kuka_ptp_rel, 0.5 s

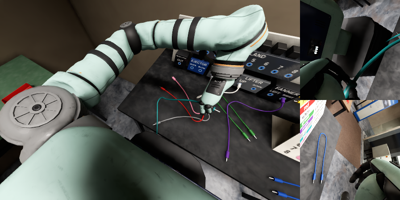R joints 135 74 -134 107 -109 136 -82, 356 -352 264, -30 17 -94, -50 -87 0, 12, tips 15 22 90, 14 57 92, 5 37 62. L joints 88 29 -59 104 155 -107 -69, 305 -53 231, 7 -39 -92, 98 -16 14, 2, tips 15 -28 89, 15 -48 91, 6 -38 53. Torso joints 276. Base. Head 30 56. Camera 101 34 536, 41 28 -87, 50 -87 -5

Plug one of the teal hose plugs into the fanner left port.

R: GRIP(12.3)
L: PTP_REL {A1 10.09, A2 3.14, A3 3.13, A4 -5.19, A5 7.22, A6 0.78, A7 8.16}
L: GRIP(0.0)
